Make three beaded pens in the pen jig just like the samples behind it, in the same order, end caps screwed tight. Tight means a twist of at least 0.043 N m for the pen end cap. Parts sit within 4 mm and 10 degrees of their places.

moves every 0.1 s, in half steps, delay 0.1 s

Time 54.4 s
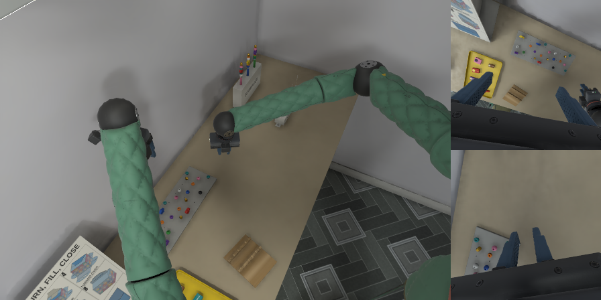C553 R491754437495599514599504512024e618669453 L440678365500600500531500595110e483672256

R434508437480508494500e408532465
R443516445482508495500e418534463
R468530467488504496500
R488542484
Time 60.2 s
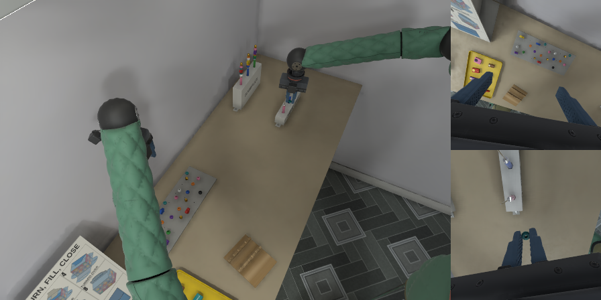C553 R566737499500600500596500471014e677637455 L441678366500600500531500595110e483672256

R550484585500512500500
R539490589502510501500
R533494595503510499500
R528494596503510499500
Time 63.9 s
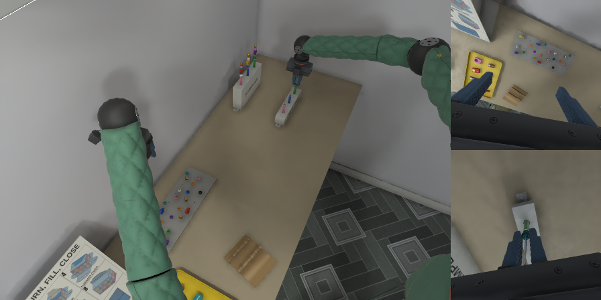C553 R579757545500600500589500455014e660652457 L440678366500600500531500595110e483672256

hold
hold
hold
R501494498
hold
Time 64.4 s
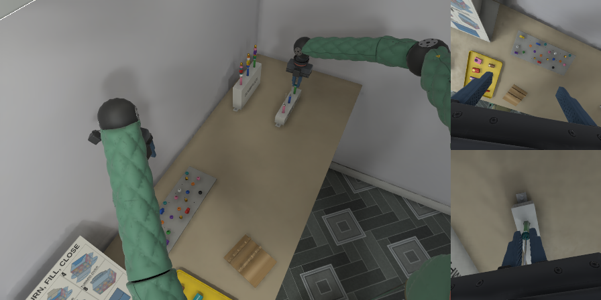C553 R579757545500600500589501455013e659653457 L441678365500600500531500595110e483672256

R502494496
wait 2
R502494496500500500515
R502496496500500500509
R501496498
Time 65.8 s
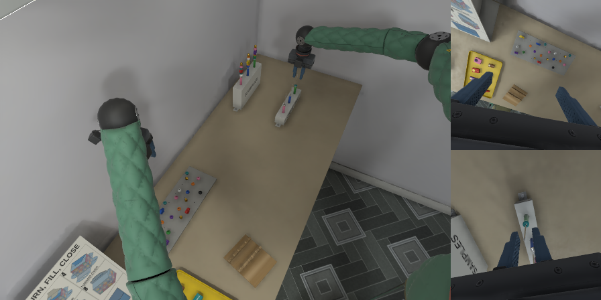C553 R579742545500600501589501455022e664647457 L441678366500600500531500595110e483672256

R510452430500504500500
R501486408
R487500398499504502500
R471502396499506502504
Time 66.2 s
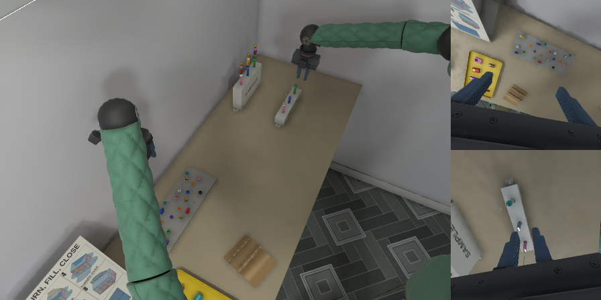C553 R580735529500600501588501453022e676637455 L441678365500600500531500595110e483672256

R463502399
R460504397498504499500
R456502404498506499500
R449502405497506501497
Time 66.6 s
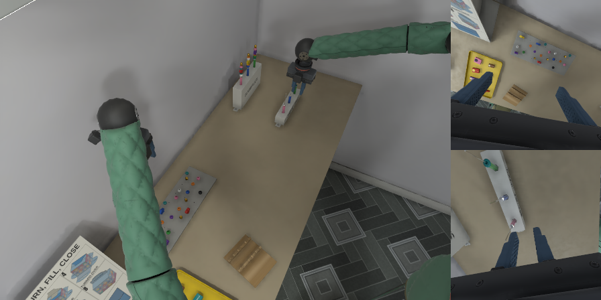C553 R572736507500600501586501449026e680634454 L440678366500600500531500595110e483672256

R444506409499506502500
R441510414500504500500
R436512416500504500500
R434514420
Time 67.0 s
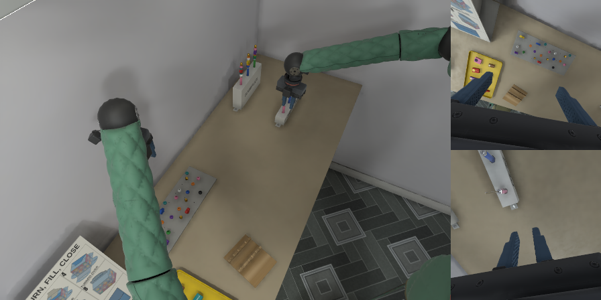C553 R559738488500600501584501446023e676637455 L441678365500600500531500595110e483672256

R432516419500502500500e434544513
R433514421500504500500e434542510
R422512413500504500500e423550509
R423516414500504500500
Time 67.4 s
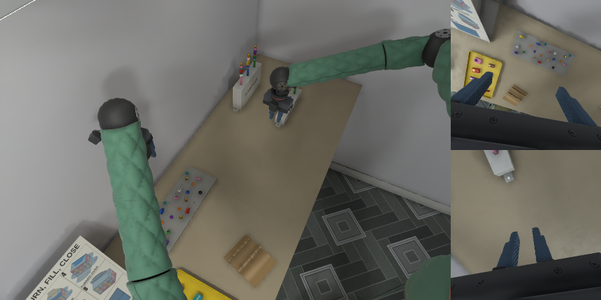C553 R544742471499600501583501444023e667644457 L441678366500600500531500595110e483672256

R433516421500506500500
R433512421
R433512421499504502500
R431512420499504502504
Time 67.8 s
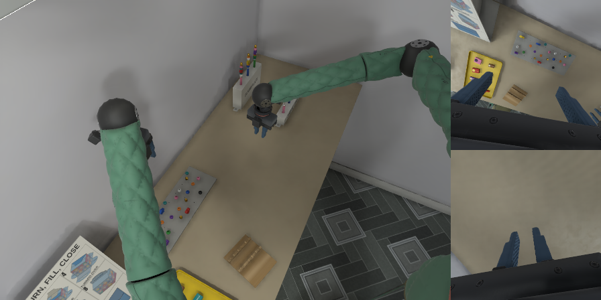C553 R528746454500600501581501441023e653654458 L440678365500600500531500595110e483672256

R433514421500504500500
R430514419500504500500e411548489
R430516419500504500497e410544486
R430514422500504500500
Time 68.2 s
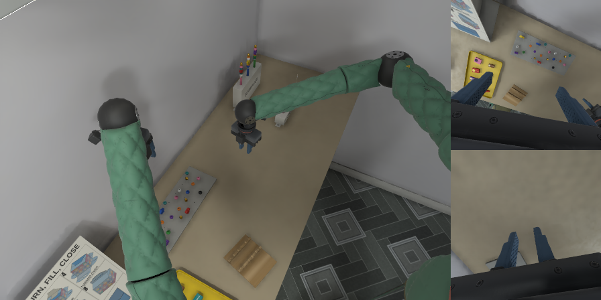C553 R513750437500600500579500439027e637663457 L440678365500600500531500595110e483672256

R431514420500506500500
R431514420
R431514420502504501500
R434514424502504501500
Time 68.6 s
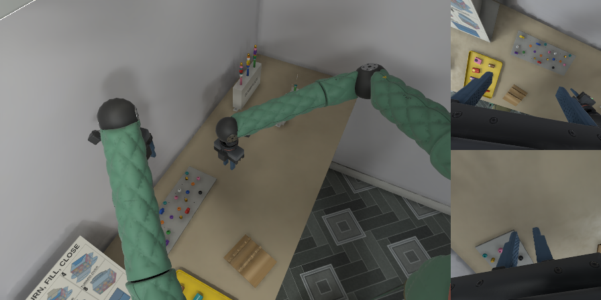C553 R497754420500600500577500436025e620672452 L440678365500600500531500595110e483672256

R432514423500504500500e409540463
R430512422499506502500e406536459
R429512421e406534455
R431514420500504500500e406534450
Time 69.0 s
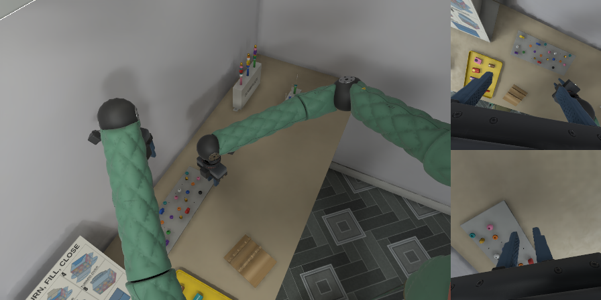C553 R481758404500600500574500433025e602679446 L440678365500600500531500595110e483672256

R433514421500504500500
R431514420502504501500
R432514423502504501500
R431514425499504502500
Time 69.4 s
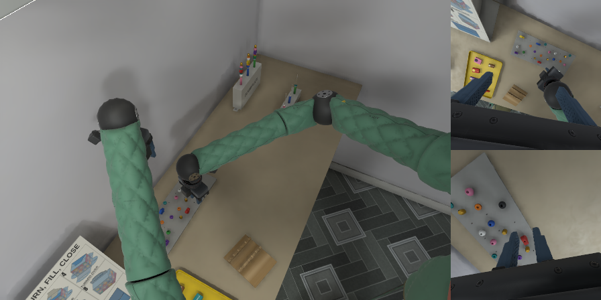C553 R466762387500600501572500431025e584686436 L440678365500600500531500595110e483672256

R430514422499506502500
R431514420502506501504e412520426
R437518423502504501500e417518426
R444520434e429520428
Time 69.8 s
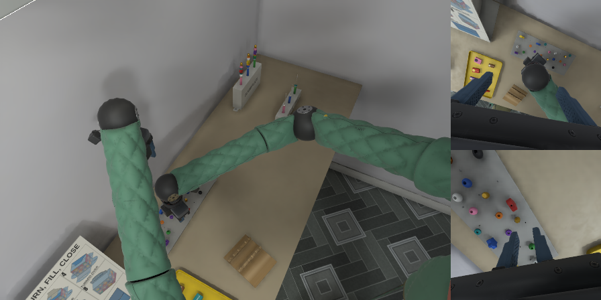C553 R451766370500600500570500428026e567690422 L440678365500600500531500595110e483672256

R462524453500502500497e448520441
R478520473
R492512489
hold
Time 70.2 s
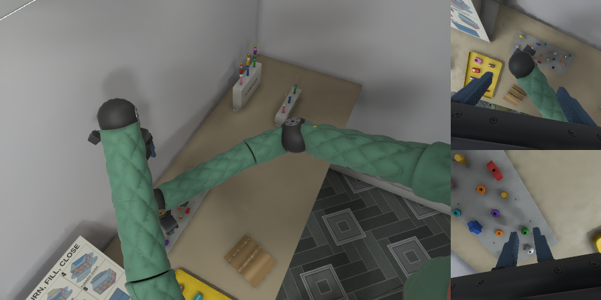C553 R443771362500600500569500427026e558693412 L440678365500600500531500595110e483672257

hold
hold
hold
hold
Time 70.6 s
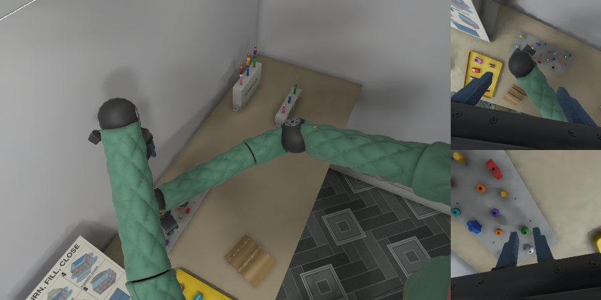C553 R443771362500600500569500427026e558694412 L441678365500600500531500595110e483672257

hold
hold
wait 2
R499508497
R496518498
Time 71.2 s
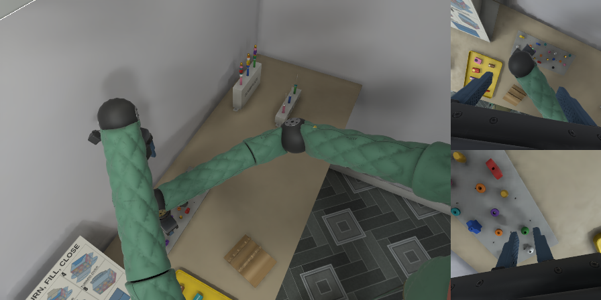C553 R443771362500600500569500427026e558694412 L441678365500600500531500595110e483672257

R499522497
R499520497
R501512498
R503504499
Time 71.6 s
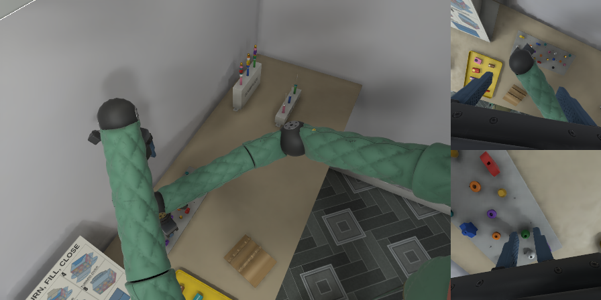C553 R442776362500600500569500427026e557696410 L440678365500600500531500595110e483672257

hold
R501496498
R501494498501500503486
R501496498
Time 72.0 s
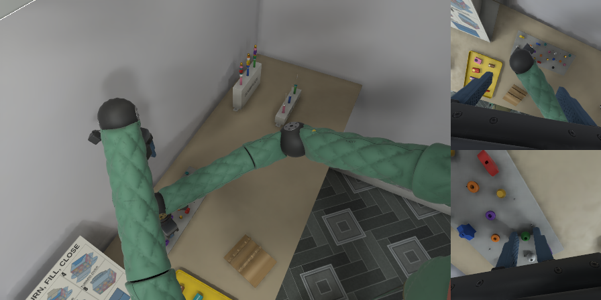C553 R442777362500600500569500427026e557696410 L441678366500600500531500595110e483672257

R501498498500500500500
hold
R501492498
R501474498
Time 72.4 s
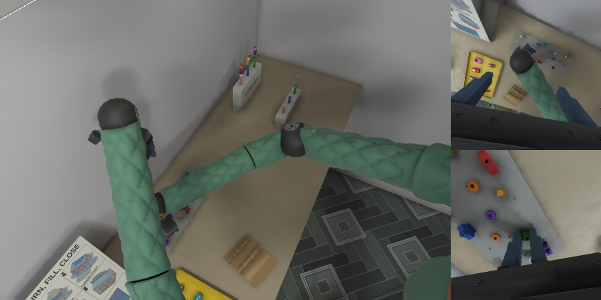C553 R442778362499600500569501427014e557696410 L440678365500600500531500595110e483672257

R501454498
R502450496
R505458496
R504474497
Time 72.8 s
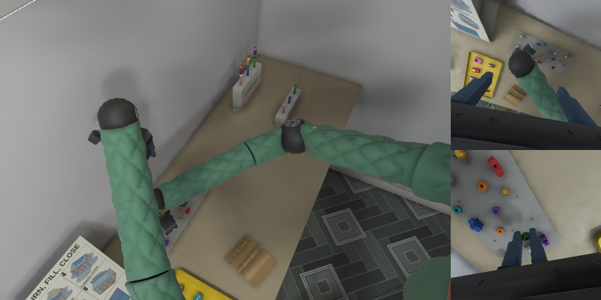C553 R442770362499600500569501427014e558694412 L441678366500600500531500595110e483672257

hold
hold
hold
hold
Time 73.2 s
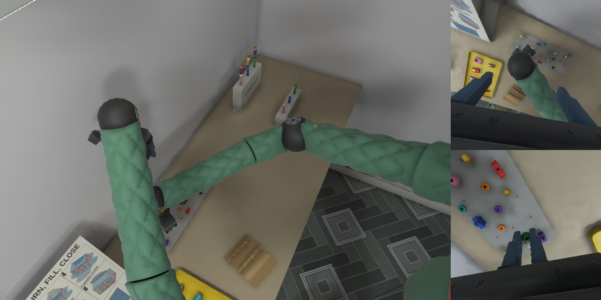C553 R442767362499600500569501427014e558693413 L440678365500600500531500595110e483672257

R517492516
R536488535500498500500e519490524
R555484554e539488541
R566478567500496500500
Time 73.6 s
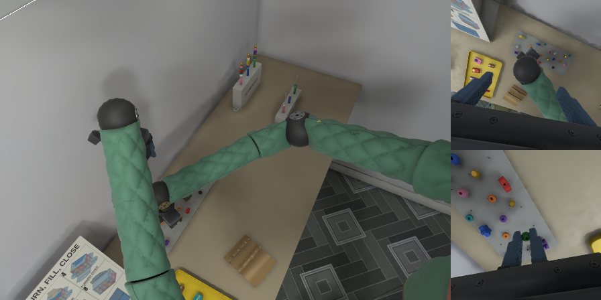C553 R447766367499600500569501428014e561691417 L440678366500600500531500595110e483672257

R575478576500496500500
R575478576500496500500
R573480575501494498500
R571480574
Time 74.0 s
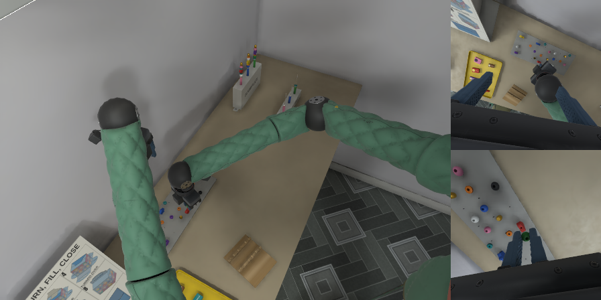C553 R463762384499600501572501430014e578688431 L441678366500600500531500595110e483672256

R571478574500496500500e563476543
R572478573500494500500e564472541
R573478575
R575478576499496497500
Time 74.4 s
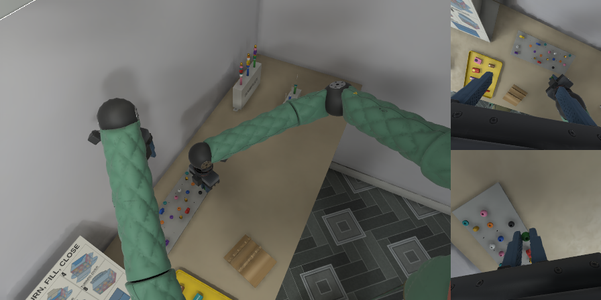C553 R479758401499600501574501433014e595682442 L440678365500600500531500595110e483672256

R575478576499496497500
R575478576500496500500
R573476575500494500500
R571476574e561468521
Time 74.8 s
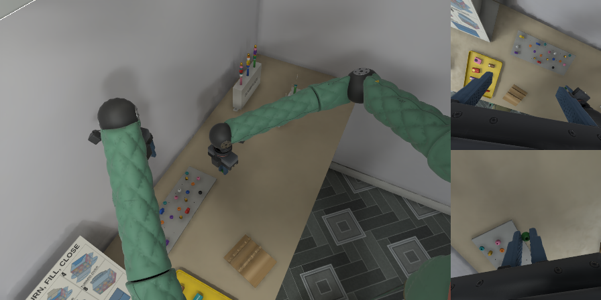C553 R495754419499600500576501435014e614675450 L441678366500600500531500595110e483672256

R570480573500496500500e560466519
R570480573500496500500
R572478573501496498500
R573476575501496498500
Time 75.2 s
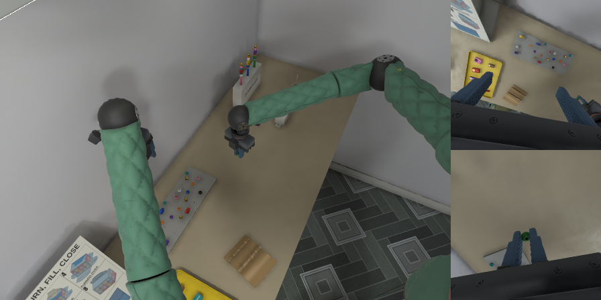C553 R511750435499600500578501438014e631666455 L441678365500600500531500595110e483672256

R573476575500494500500
R571476574
R573478575500496500500
R573478575500496500500
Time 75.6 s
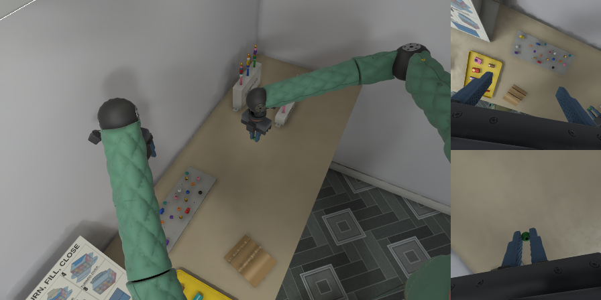C553 R526745453499600500581501441014e648657458 L441678366500600500531500595110e483672256

R575478576500496500500
R572478573500496500500
R571478574501496498500
R572478577501496498500
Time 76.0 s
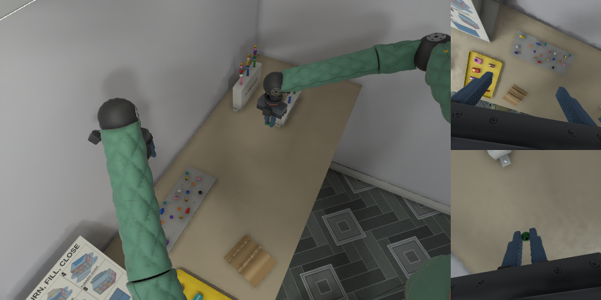C553 R542741469500600500582500443014e662648458 L441678365500600500531500595110e483672256

R572478577502496501500
R571480576502496501500
R569480575500496500500
R568478581500496500500
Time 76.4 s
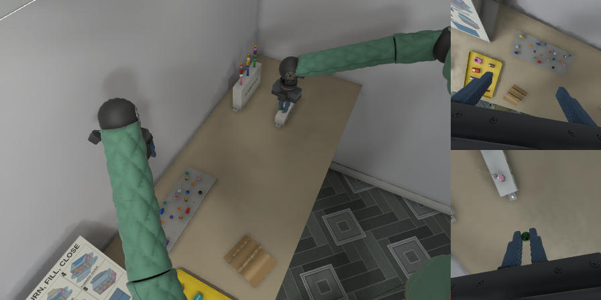C553 R558738487500600500584501446014e673640456 L441678365500600500531500595110e483672256

R565480582500496500500
R561484585500494500500
R551488591503494499500
R542490595503494499500
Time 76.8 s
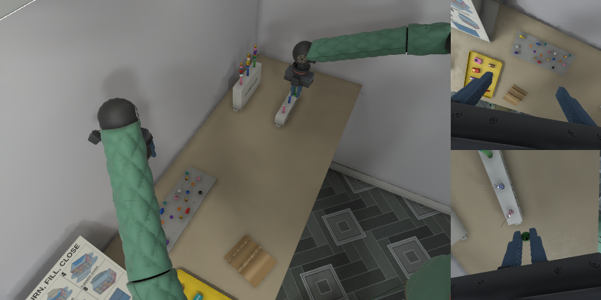C553 R571735506499600500586500450014e679634454 L441678365500600500531500595110e483672256

R537492597500496500500
R531494598500496500500
R522498600502496501500
R511500594503496499500
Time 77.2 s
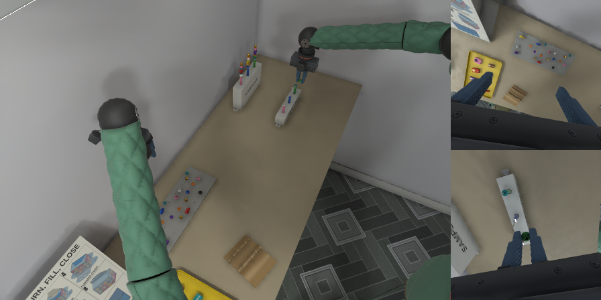C553 R579734529499600500588500453014e677636455 L441678366500600500531500595110e483672256

R501500575503496499500e427552513
R495500552e433542512
R494496524
R497494505
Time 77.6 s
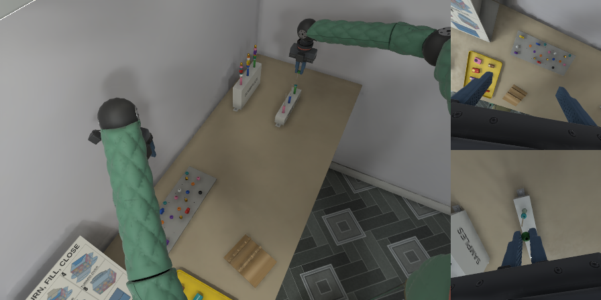C553 R579735544500600500589500454014e668643457 L440678366500600500531500595110e483672256

R503494499
hold
hold
hold
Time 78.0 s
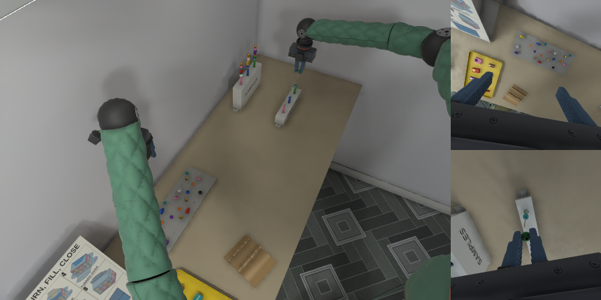C553 R578735544500600501589501455014e667644457 L441678365500600500531500595110e483672256

R505508503
R509516509
R506512506
hold
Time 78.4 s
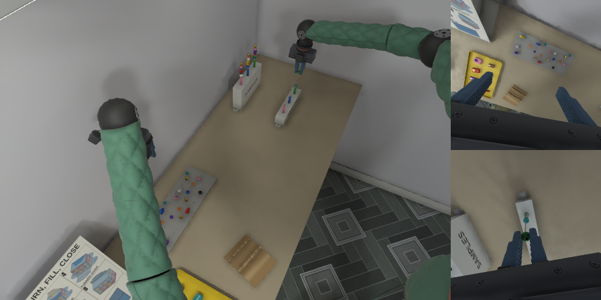C553 R579738546500600501589501454014e665645457 L440678366500600500531500595110e483672256

R502494496500498500500
hold
hold
R501496498
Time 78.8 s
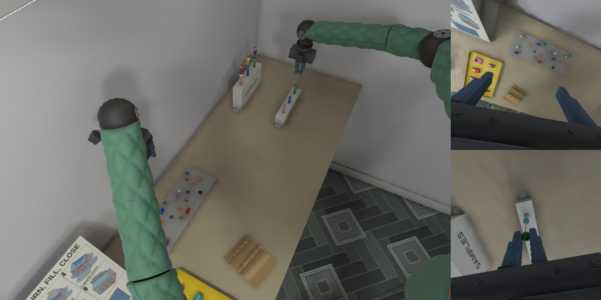C553 R579738546500600500589500455014e665645457 L441678365500600500531500595110e483672256

hold
hold
R502498496
R501502494
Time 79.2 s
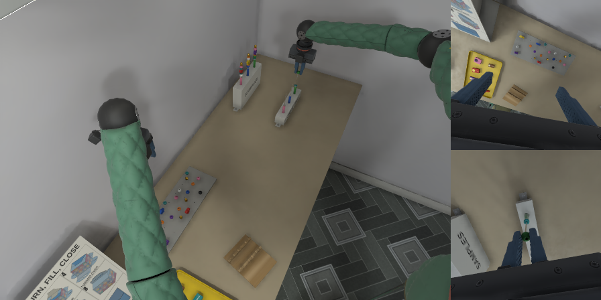C553 R579738546500600500589500455014e665645457 L440678366500600500531500595110e483672256

R499504493
R498506492
R498506495
R502506496
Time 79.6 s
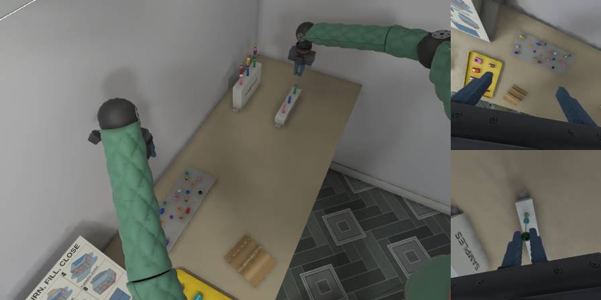C553 R579740545500600500589500455014e665646457 L441678365500600500531500595110e483672256

R504514497
R503526499
R503540499
R501548498
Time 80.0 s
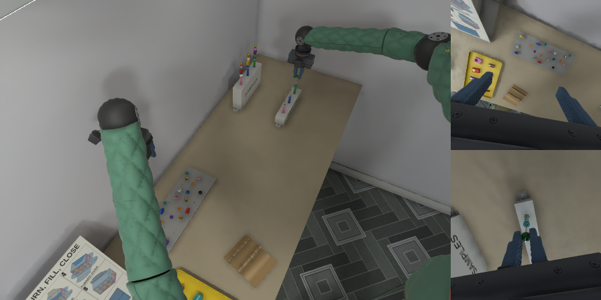C553 R579746546500600500589500455014e663647457 L441678365500600500531500595110e483672256

R501544498
R501532498
R502514496
hold
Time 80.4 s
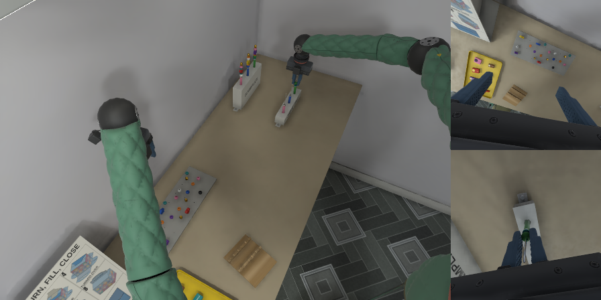C553 R579755546500600500589500455014e660651458 L440678366500600500531500595110e483672256

hold
hold
R501496498500500500511
hold
hold
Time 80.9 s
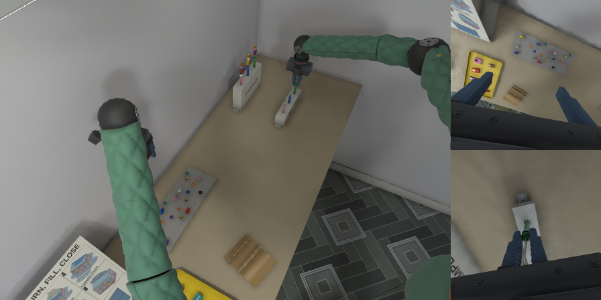C553 R579755546500600500589500455014e660652457 L441678365500600500531500595110e483672256

hold
R502492496
R502478496
R502458496
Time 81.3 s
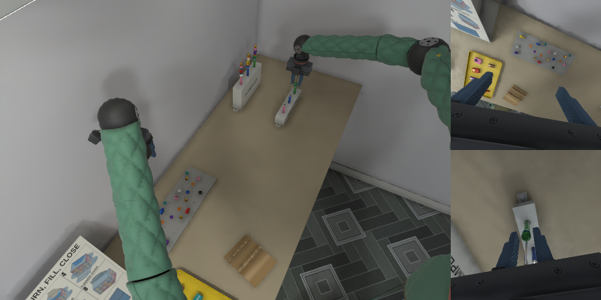C553 R579755546500600500589500455025e660652457 L440678366500600500531500595110e483672256

R502428496
R503410490
R511418467
R517436439
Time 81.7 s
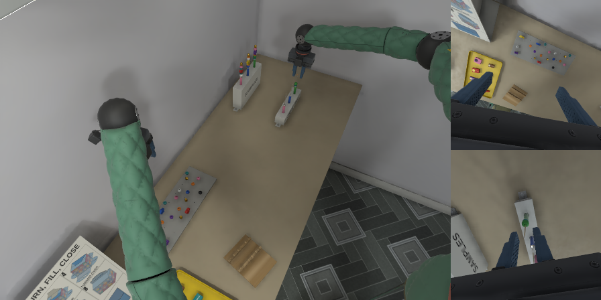C553 R579740544500600500589500455025e665646457 L441678366500600500531500595110e483672256

R508466413
R489490397
R475502394
R466504394
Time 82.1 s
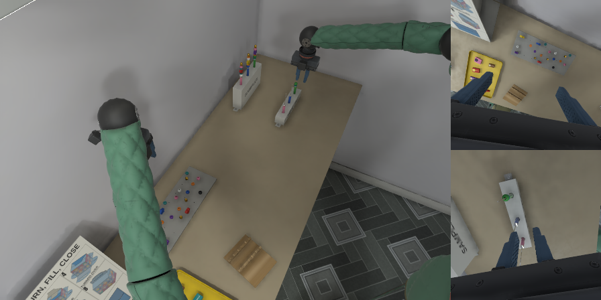C553 R579734525500600501589501455025e677637455 L441678365500600500531500595110e483672256

R462504396
R457504398
R447506408
R434512411
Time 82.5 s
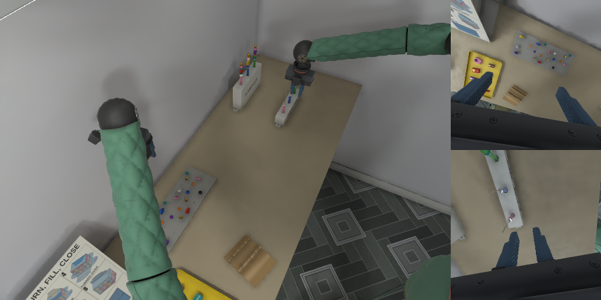C553 R570736504500600501589500455025e680635454 L440678366500600500531500595110e483672256

R428518419
R423520423
R420520428e430548513
R418520429
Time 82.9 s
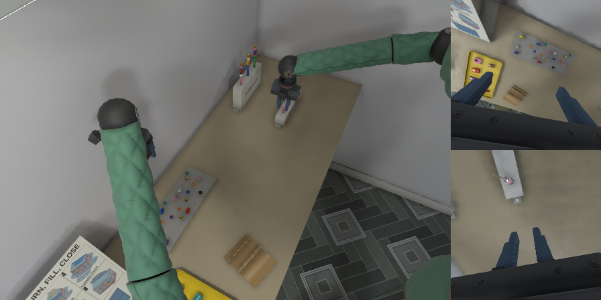C553 R553741487500600500589500455025e672641456 L440678366500600500531500595110e483672256

R417518431
R418522429
R419520434
R419522434
